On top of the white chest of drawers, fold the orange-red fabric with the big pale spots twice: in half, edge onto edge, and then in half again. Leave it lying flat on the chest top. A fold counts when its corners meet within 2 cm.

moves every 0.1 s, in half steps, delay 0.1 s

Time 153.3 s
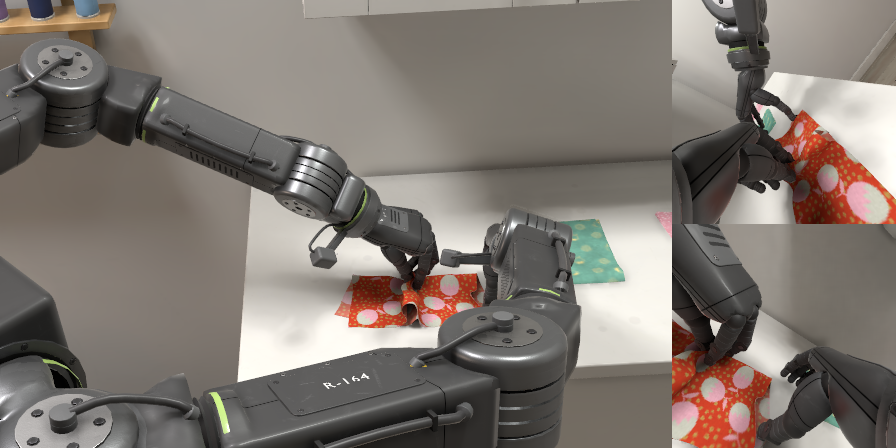C536 R540684467489597520517482597060t513503605i518575606m503576606r490576602l477577591e524624366 L516683469512597520401512504000t512464605i521456606m503455606r490462603l477461592e418616473

R498498498
R501500496
R503502494
R503502492
R503502492
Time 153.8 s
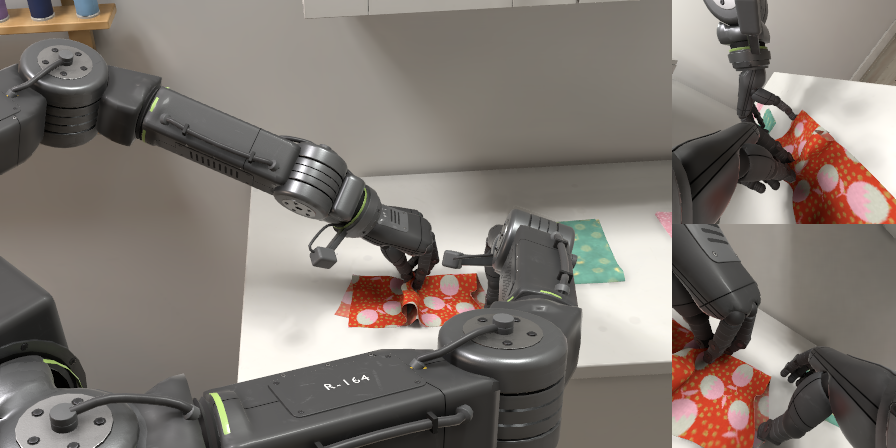C536 R541684466489597520517482597060t513503605i518575606m503576606r490576602l477577591e524624366 L516683469512597520401512504000t512464605i521456606m503455606r490462603l477461592e418616473

R503502494
R503504494
hold
R503502494
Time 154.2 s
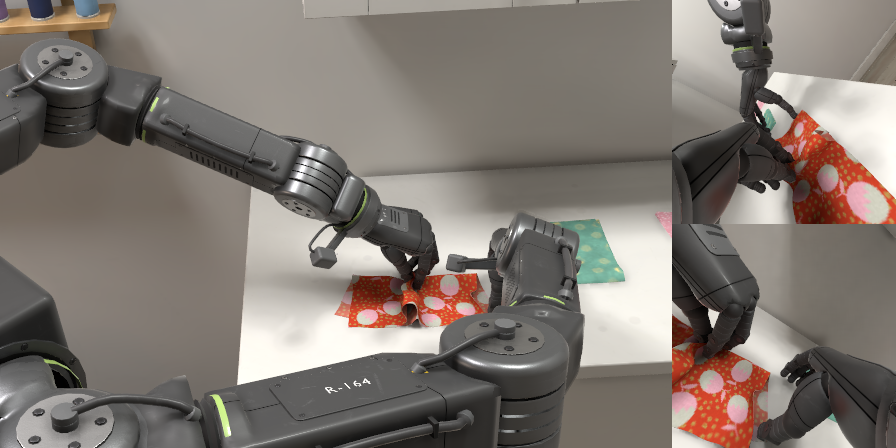C536 R542685465489597520517482597059t513503605i518575606m503576606r490576602l477577591e524625365 L516683469512597520401512504000t512464605i521456606m503455606r490462603l477461592e418616473

R503502494
R505502493
R507500493t498499499
R507496495
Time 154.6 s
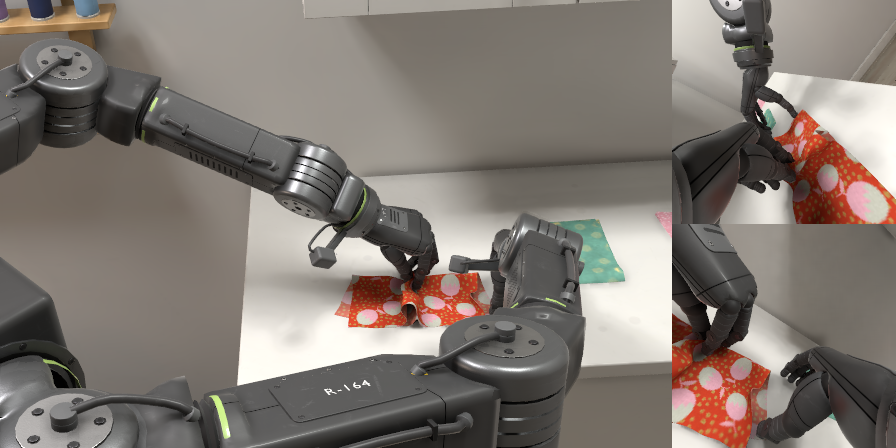C536 R543685465489597519517483597059t514504605i518575606m503576606r490576602l477577591e524625365 L516683469512597520401512504000t512464605i521456606m503455606r490462603l477461592e418616473

R505490497t497499499
R504482501500500500500
R503476507t500500501
R502476516
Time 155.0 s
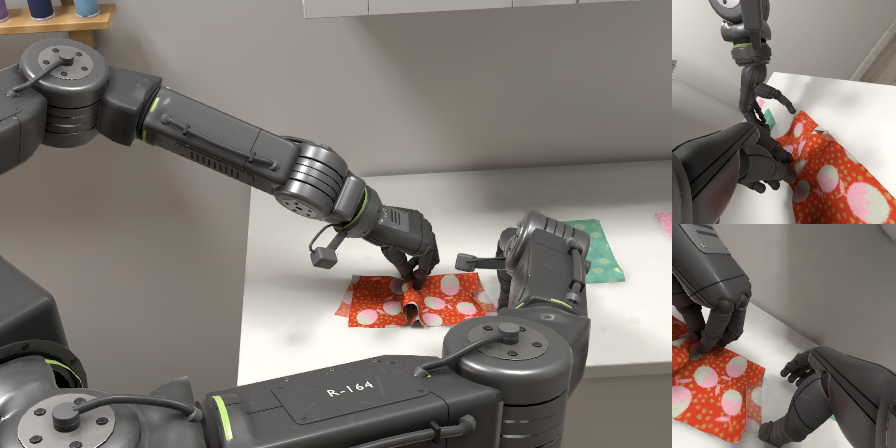C536 R544683465489597519517483597060t512503604i518575606m503576606r490576602l477577591e524625365 L516683469512597520401512504000t512464605i521456606m503455606r490462603l477461592e418616473

R499478522t501500500
R497486518
R497492510
hold
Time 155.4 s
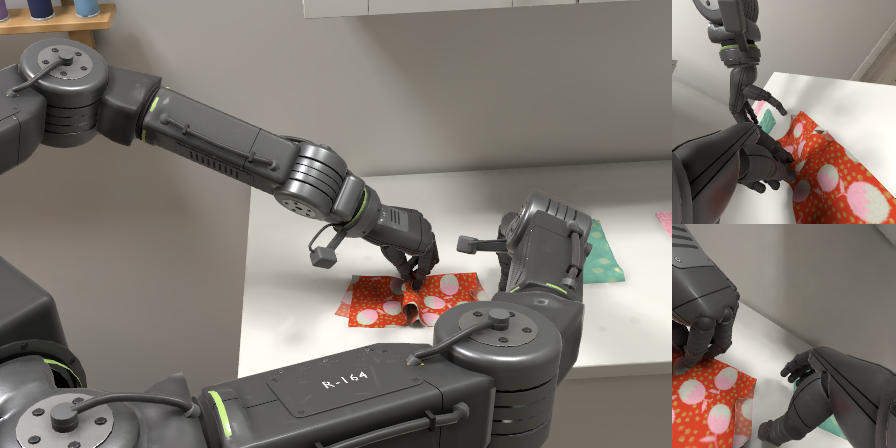C536 R545680468489597519517483597060t512503604i518575606m503576606r490576602l477577591e523625368 L516683469512597520401512504000t512464605i521456606m503455606r490462603l477461592e418616473

hold
hold
R492498497505492497500t500504500i500499499m500498499r500497500l500497501
R489496494507482491500t500506500i500497499m500495499r500495500l500495501
R483496489512472488500t500506501i500496500l500495500
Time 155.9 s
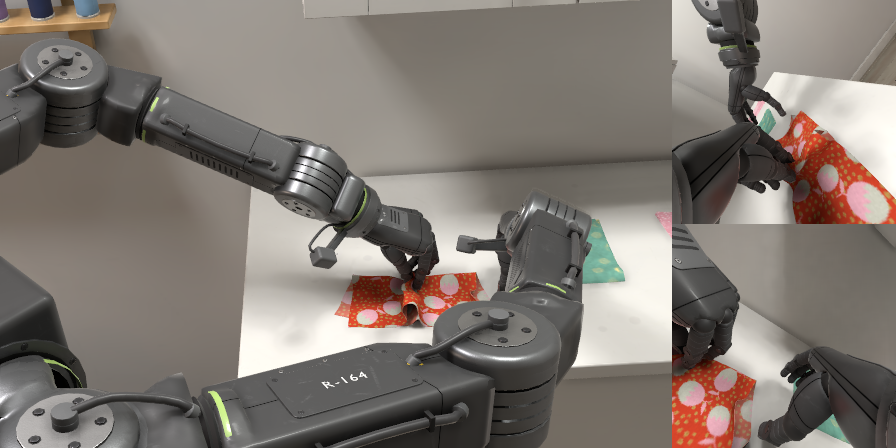C536 R544680468489597520515482597057t512505604i518574605m503575605r490575602l477575592e523625368 L516683469512597520401512504000t512464605i521456606m503455606r490462603l477461592e418616473

R480496487516466486500t500506500i500494500m500495500r500495500l499498500
R478496485518464487500t500501500i500499500m501500500r500496500l499499499
R478496487518462485500t500505499i500497500m500499500l499501498
R480498487518462485500t500501500m500498500l499506498
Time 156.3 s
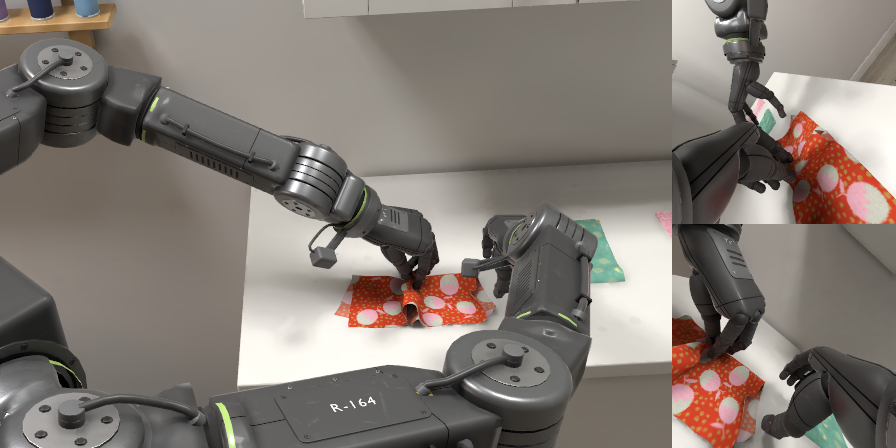C536 R541679466493596528491471595047t513511604i518570605m503571605r490568602l477568594e524631363 L516683469512597520401512504000t512464605i521456606m503455606r490462603l477461592e418616473

R478500487516462484500t500503500m500499500r500499500l499501498
R478502487516462484500t500507500i500495500m500497500
R478502487516462484500t500499500i500499500m500498500l500498500
R479506489518462485500e489524504
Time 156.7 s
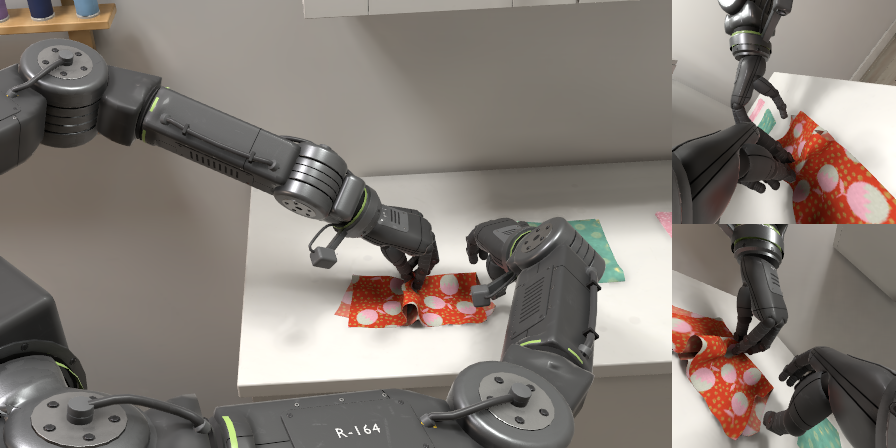C536 R538680464495593536467464587038t513516604i518565605m503568605r490568602l477569592e523636361 L516683469512597520401512504000t512464605i521456606m503455606r490462603l477461592e418616473

R481508491518464487500i500502500
R485510494514468488500
R489510494512474490500
R492506497507482493500
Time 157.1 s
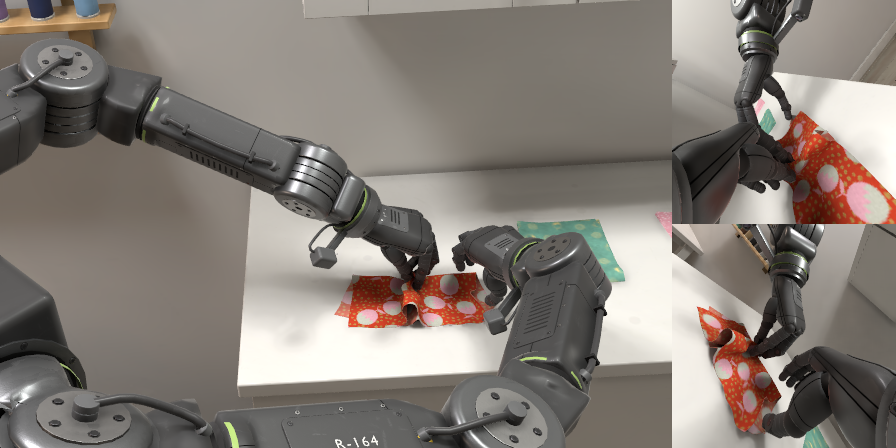C536 R536681464494590543449460577043t512511604i518567605m503567605r490568602l477569592e522639361 L516683469512597520401512504000t512464605i521456606m503455606r490462603l477461592e418616473

R496502497
hold
hold
hold
R500500498497500495500
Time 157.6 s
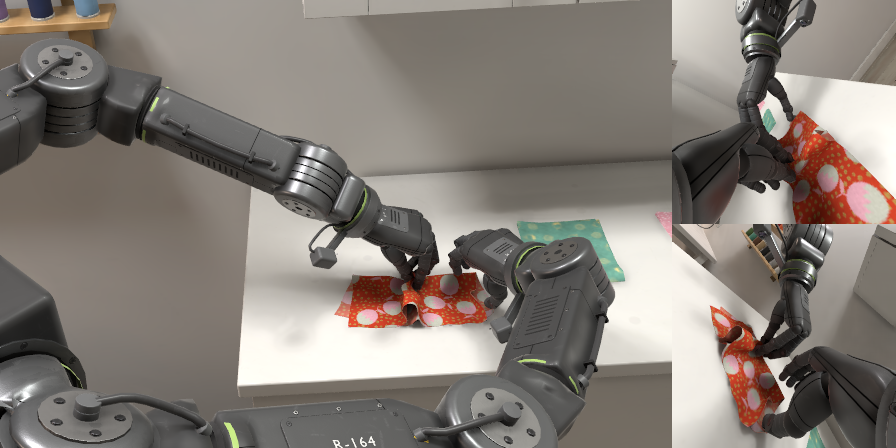C536 R535682464494589545444460573043t512511604i518567605m503567605r490568602l477569592e521640363 L516683469512597520401512504000t512464605i521456606m503455606r490462603l477461592e418616473

R503500496493500493500
R505502497491500491500
R503502494491500493500
R505504495
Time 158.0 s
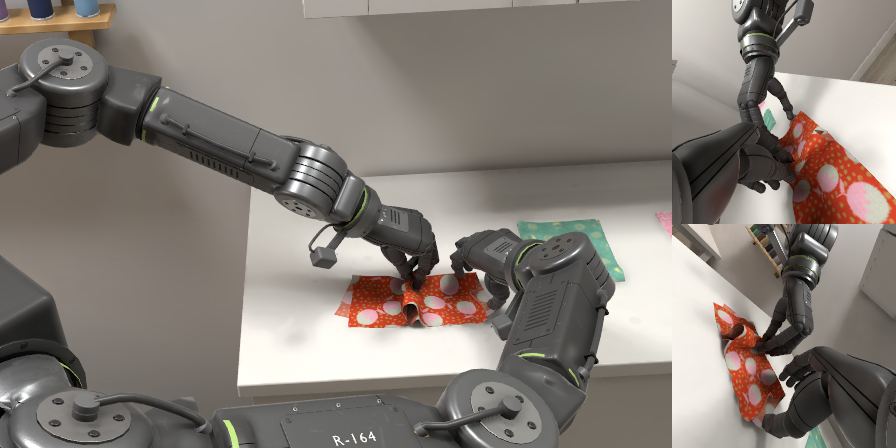C536 R536683463497591541443465574043t512511604i518567605m503567605r490568602l477569592e521639363 L516683469512597520401512504000t512464605i521456606m503455606r490462603l477461592e418616473

R505506495497500495500
R503508496497500495500
R500508498493500493500
R496508499484498485500
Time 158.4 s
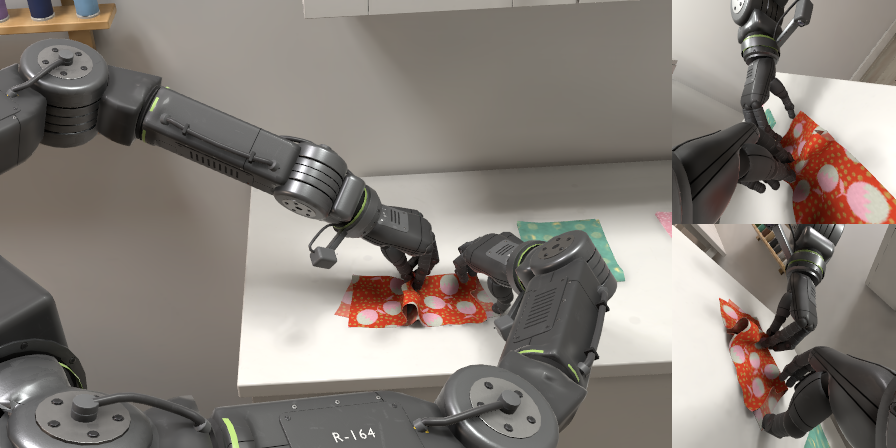C536 R537684463499592539442468575043t512512604i518567605m503567605r490568602l477569592e521638364 L516683469512597520401512504000t512464605i521456606m503455606r490462603l477461592e418616473

R493510503475498478500
R493512505474498474500
R495510503475500476500
R496508501481500481500t501497501
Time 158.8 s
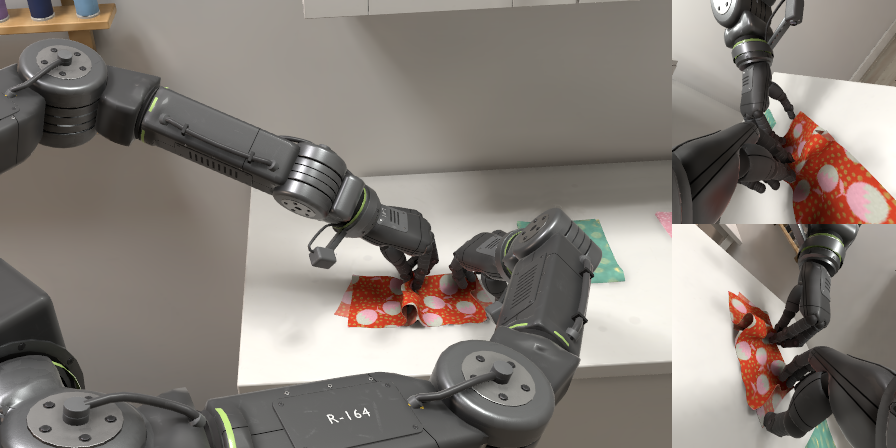C536 R537685463510596526438485577041t512514604i518567605m503567605r490568602l477569592e521634367 L516683469512597520401512504000t512464605i521456606m503455606r490462603l477461592e418616473

R498508502486500486500t501496501
hold
R498504498497500495500t501495501
hold
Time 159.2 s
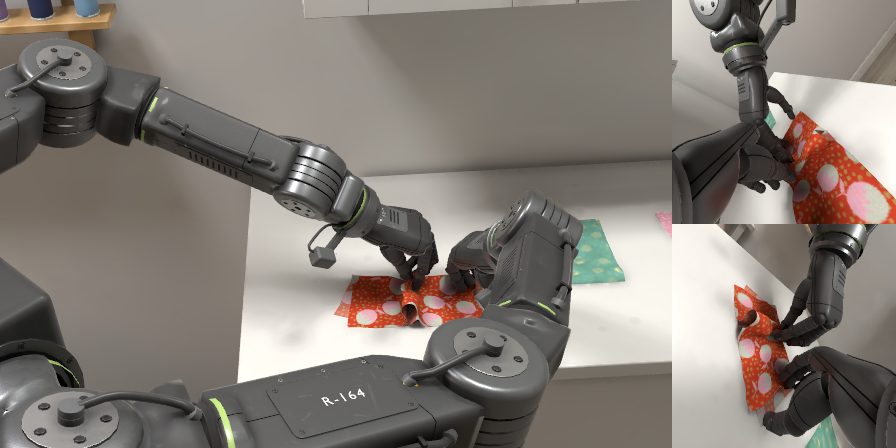C536 R537686463518597519438497578041t513514604i518567605m503567605r490568602l477569592e521631370 L516683469512597520401512504000t512464605i521456606m503455606r490462603l477461592e418616473

Rt501494500
Rt501494500
R500504498
R500504498498500500500t501494500
R498504498494500497500
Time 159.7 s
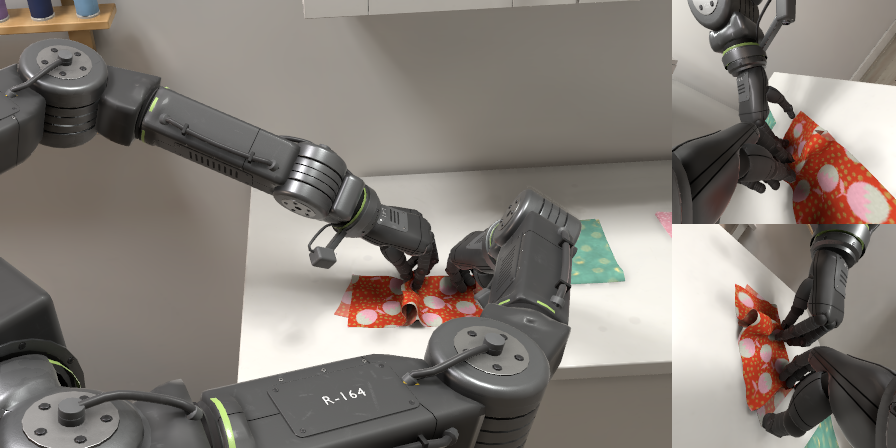C536 R537686463519597518438497578043t512512604i518567605m503567605r490568602l477569592e521631370 L516683469512597520401512504000t512464605i521456606m503455606r490462603l477461592e418616473

hold
Rt501500500r500498500l500498500
R498506498498500498500t500508500i500497500m500499500r500495500l500495500
Rt500513499i500494500m500498500r500495500
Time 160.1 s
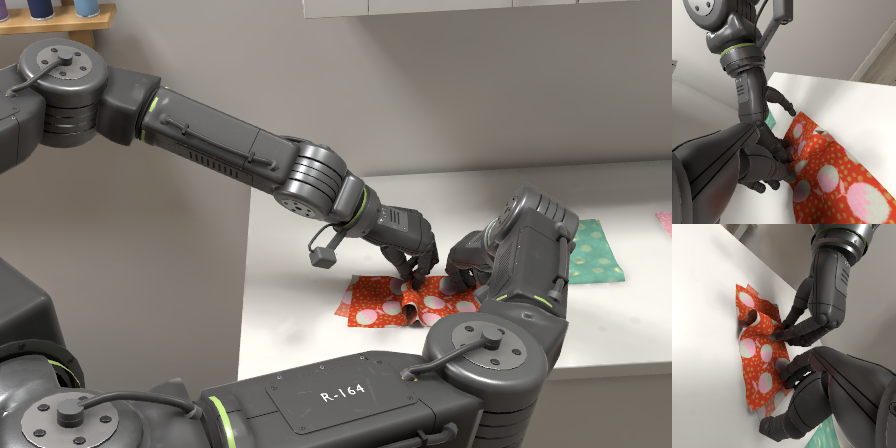C536 R537686463520597516438500578045t513509605i517568605m503567605r490566602l477567592e521630370 L516683469512597520401512504000t512464605i521456606m503455606r490462603l477461592e418616473

Rt500514499i500493500m500497500
R500506498i501493500m500496500r500497500l500497500
Rt499493500i501500500m500502500r500505500l500505500
Ri501502500
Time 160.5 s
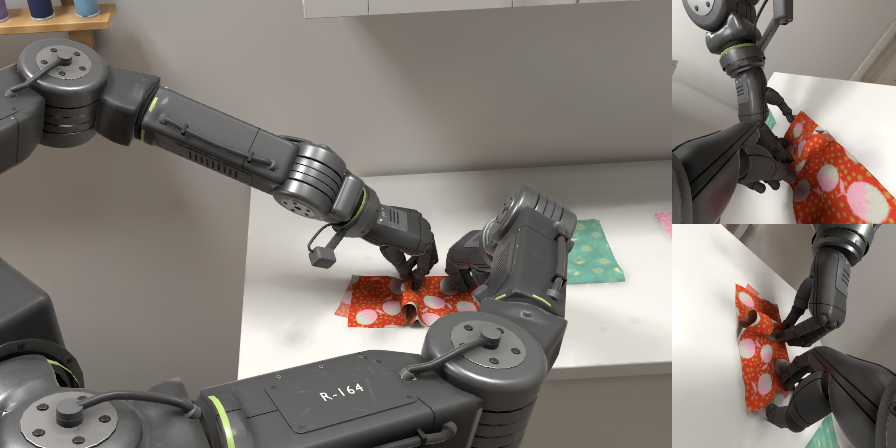C536 R537686463520597516437500578030t513522604i517565605m503564605r490562602l477563592e521630371 L516683469512597520401512504000t512464605i521456606m503455606r490462603l477461592e418616473

hold
hold
Ri501501501
hold
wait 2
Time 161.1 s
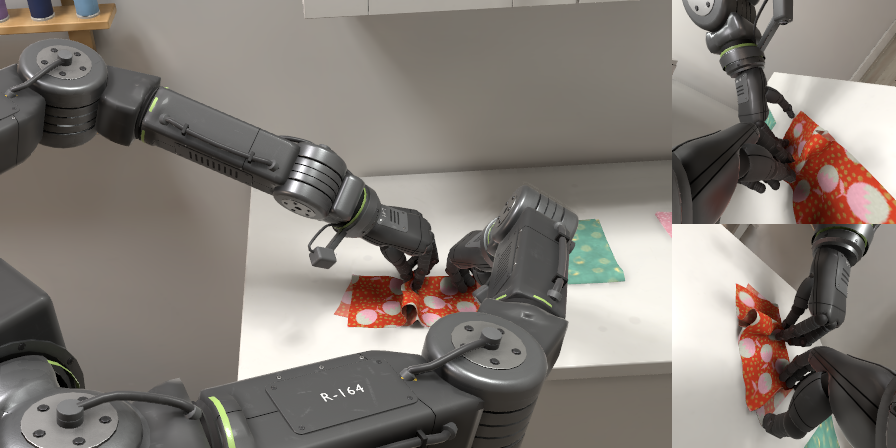C536 R537686463520597516438500578043t512512604i517567605m503567605r490568602l477569592e521630371 L516683469512597520401512504000t512464605i521456606m503455606r490462603l477461592e418616473

hold
R498506498502500502500
R498508500504500503500
R498508500504500503500
Ri501502500
hold
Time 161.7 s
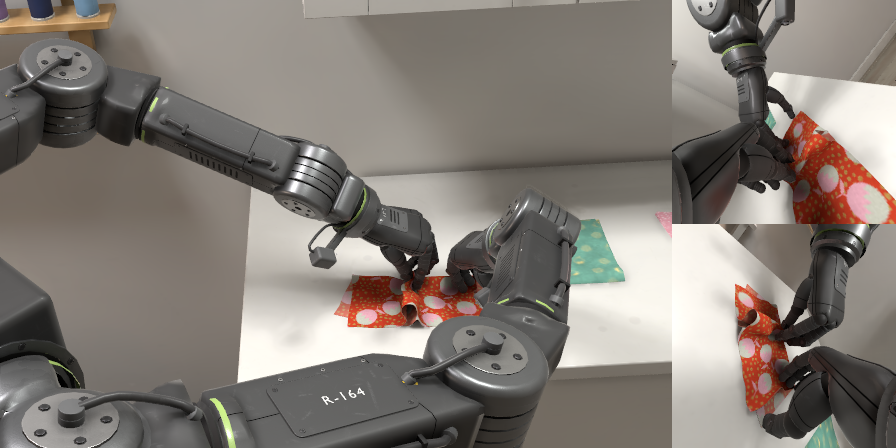C536 R537686463518597518437497578042t512512604i517566605m503567605r490568602l477569592e521631370 L516683469512597520401512504000t512464605i521456606m503455606r490462603l477461592e418616473

hold
R498506502500508500500t500495500i501507500m500504500r500504500l501503500
R497506504502516502500t501495501i501508501e504496503
R499506506502522502500t501494501i501509501l500503500
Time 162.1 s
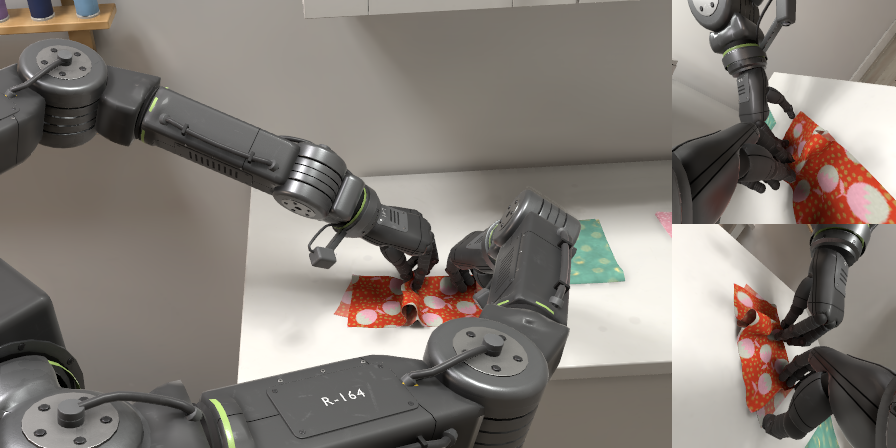C536 R537686463519597518439497579045t512511604i518568605m503569605r490570602l477571592e521631370 L516683469512597520401512504000t512464605i521456606m503455606r490462603l477461592e418616473

R499506506502520502500i501506500
R499506504502514500500t502496500i500502499
Ri500498499
Rt502509500i499497500m500498500r500497500l500497500
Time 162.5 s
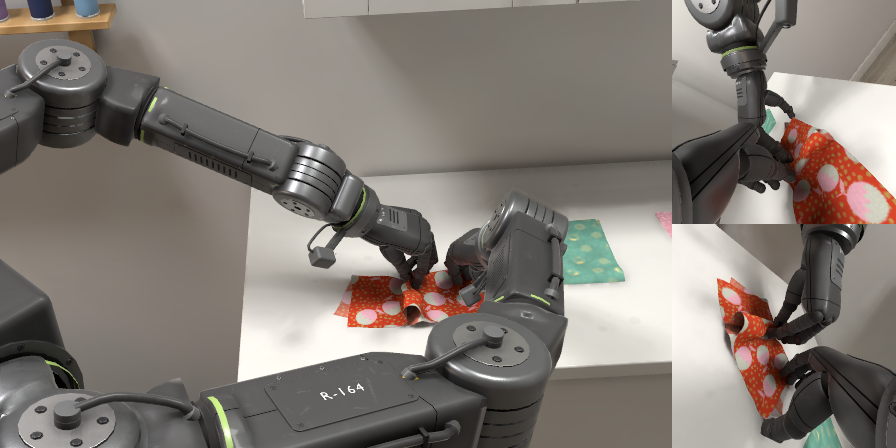C536 R537686465520597517448496585054t511507604i519575605m503571605r490571602l477573592e521629369 L516683469512597520401512504000t512464605i521456606m503455606r490462603l477461592e418616473

Rt503522497i499491500m500494499l500496500
Rt503529495i499488500m500492499r500497500
Rt503521497i499492500r500496500l500497500
R498504498500500502500t501507499i500493499m500494500r500492500l500493500
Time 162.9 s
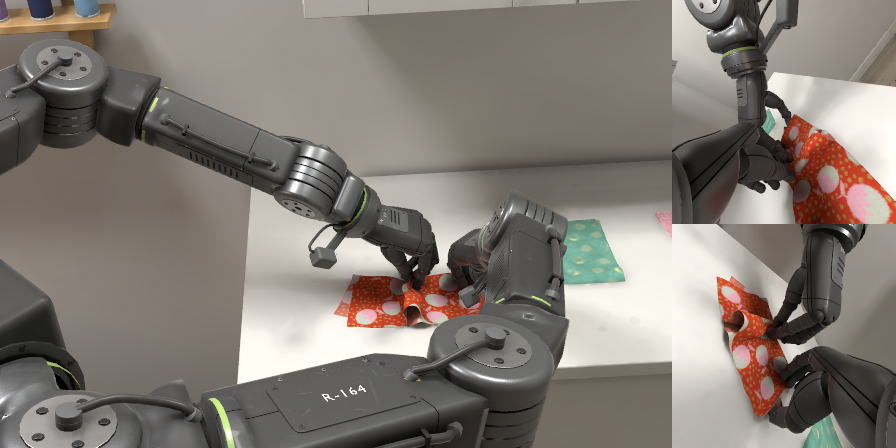C536 R537686465520596517448496585025t513528602i517568605m503565604r490568602l477569592e522629369 L516683469512597520401512504000t512464605i521456606m503455606r490462603l477461592e418616473

R501504496t500497502m500495501r500491500l500492500
Rt499495502i501496500r500493500l500493500
Rm500497500r500495500l500495500
Rt500496501m500498500r500497500
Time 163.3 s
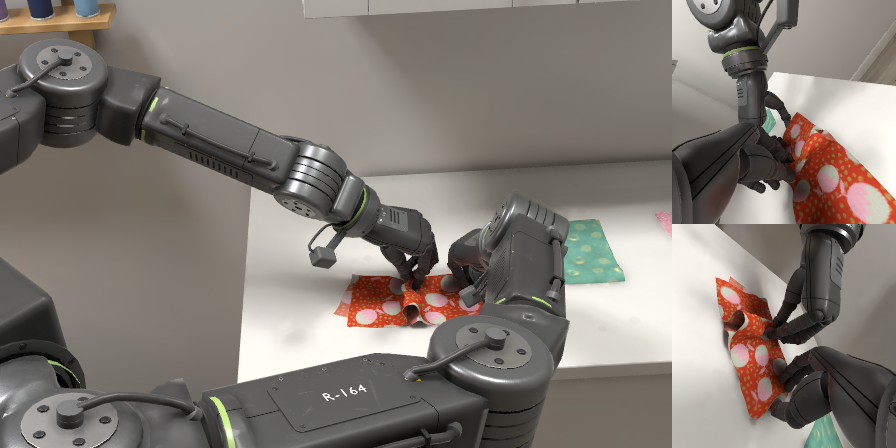C536 R537686465519597517448495585021t513528603i517565605m503559605r490558602l477560592e522630369 L516683469512597520401512504000t512464605i521456606m503455606r490462603l477461592e418616473

Rt500496501l500498500
Rt500496501i500498500r500499500
Rr500499500l500499500
Rt500496501
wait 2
Rt501494500i500505500m500506500r500506500l500507500
Rt502480501i500512500m500512501r500512500l501511500
Rt504476500i500516499m500511500r500512500l501510500
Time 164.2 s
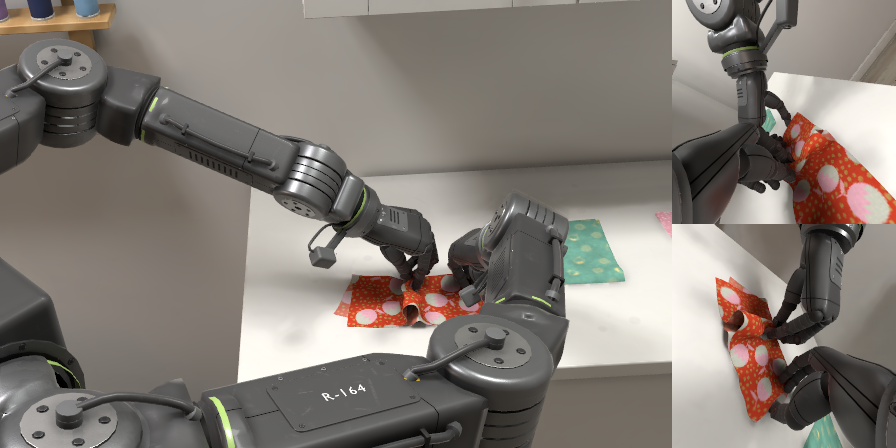C536 R537686465519597517448495585024t513525603i517565605m503559605r490557602l476559592e522629369 L516683469512597520401512504000t512464605i521456606m503455606r490462603l477461592e418616473

Rt506477500i500513499r500509500l500507500
Rt508480500i500499500l500504500
Rt507484499i500493500
R501506496t504490500i500492500
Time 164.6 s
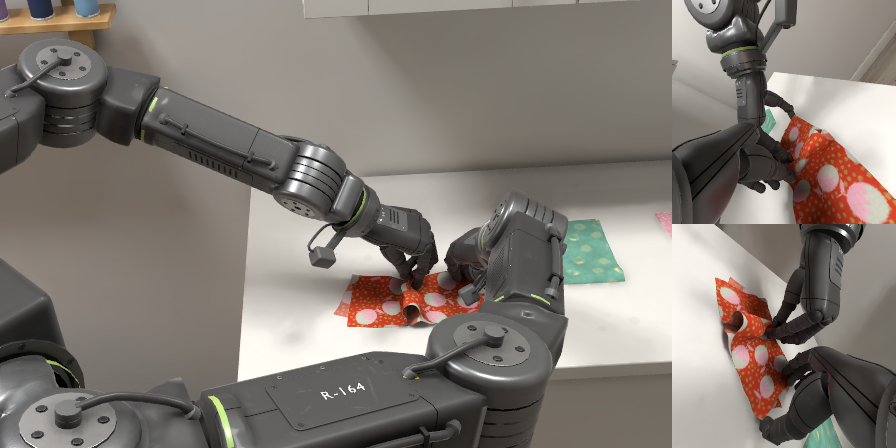C536 R537686465520597517448496585056t515506603i517579604m503570605r490570602l477571592e522629369 L516683469512597520401512504000t512464605i521456606m503455606r490462603l477461592e418616473

Rt501498500i500496500
Rt500503500
Rt499503500
Rt498502500
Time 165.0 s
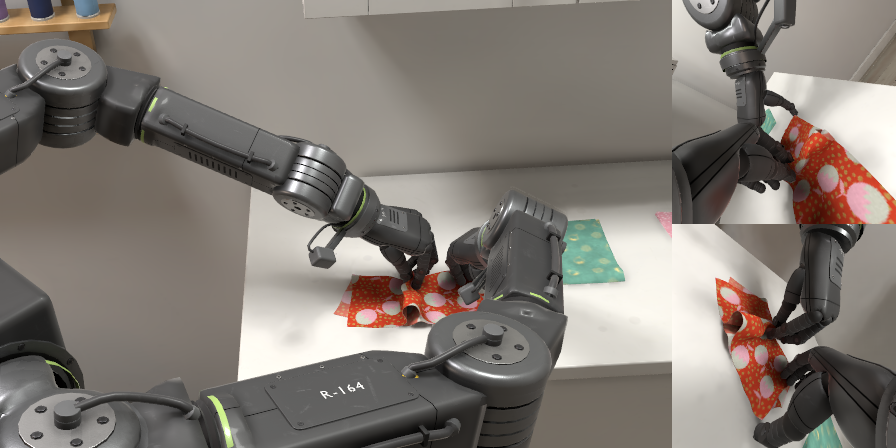C536 R537686465520597516448497586057t516501603i517572605m503570605r490570602l477572592e521629369 L516683469512597520401512504000t512464605i521456606m503455606r490462603l477461592e418616473

Rt497501500
Rt495501500
R500504500t494501500
R500492500502500500500t493502500
R502478498500500498500t494502500
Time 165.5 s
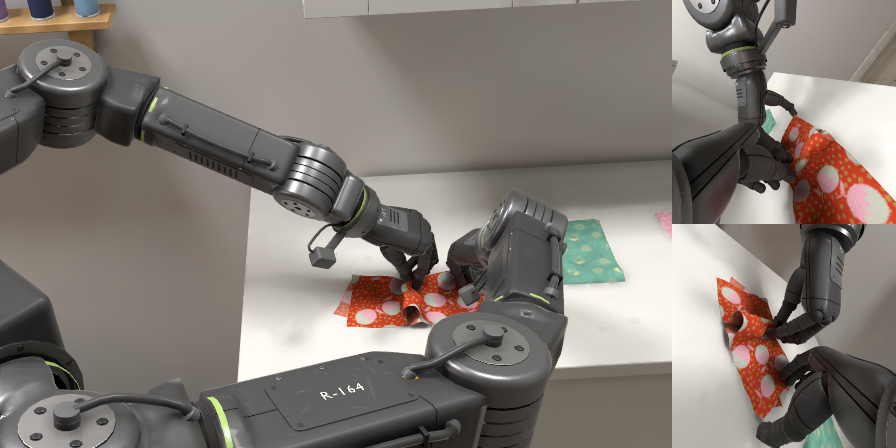C536 R537686464520597516449497586055t513502604i517571605m503570605r490570602l477572592e521629369 L516683469512597520401512504000t512464605i521456606m503455606r490462603l477461592e418616473

R515468496496496489500
R525468494491490478500t495502499
R528484488488488474500t495502499
R524502485488490474500
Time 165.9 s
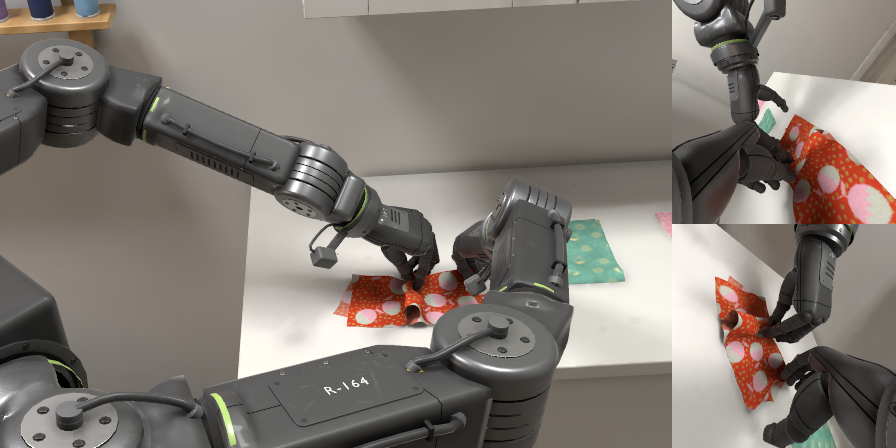C536 R540682464525596514447501585053t506504603i517571605m503570605r490570602l477571592e522626369 L516683469512597520401512504000t512464605i521456606m503455606r490462603l477461592e418616473

R514514486490494482500
R505518491
R495514493
R489508492
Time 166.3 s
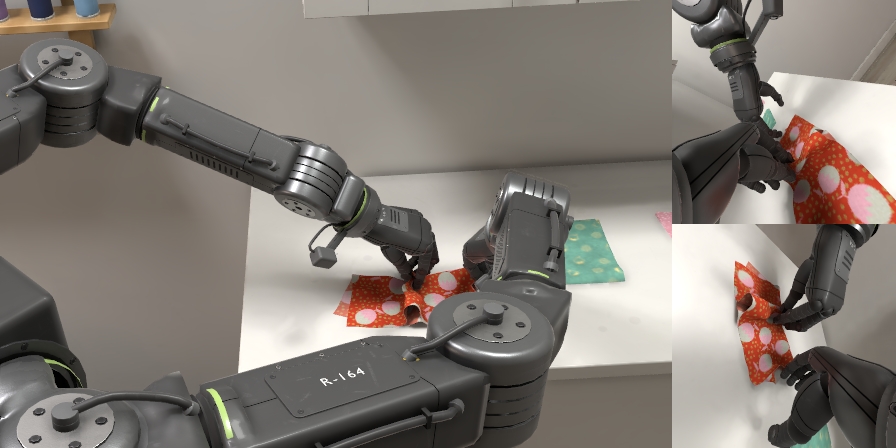C536 R543684462535593510444513582052t502506603i517571605m503570605r490570602l477571592e522625370 L516683469512597520401512504000t512464605i521456606m503455606r490462603l477461592e418616473

R485500492
R485498490i501499501
R489500492i502499501
R493500495i502499501
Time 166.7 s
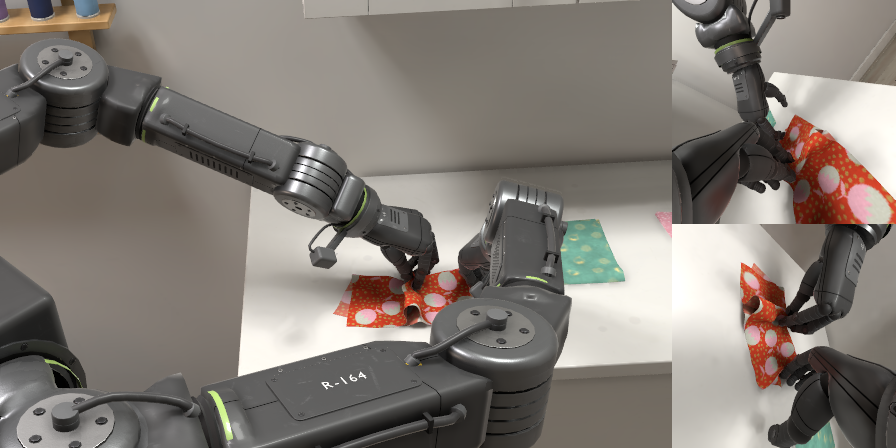C536 R542685461535593510444513582052t502506603i517571605m503570605r490570602l477571592e523625368 L516683469512597520401512504000t512464605i521456606m503455606r490462603l477461592e418616473

Ri502499501
Ri502500501
hold
Ri501502499
Ri501503498
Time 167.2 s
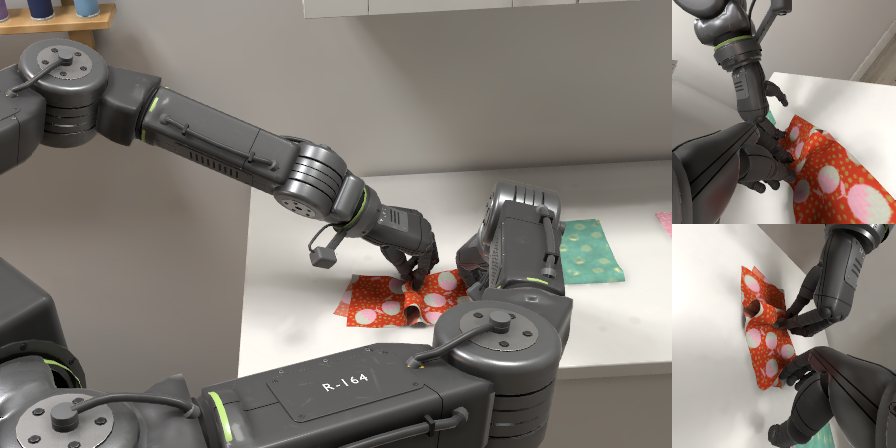C536 R541684461535593510444512582051t502506603i518570606m503570605r490570602l477571592e523625368 L516683469512597520401512504000t512464605i521456606m503455606r490462603l477461592e418616473

R499502496i500505497
R501500494i499504498
R501496492
R501494492i499500501
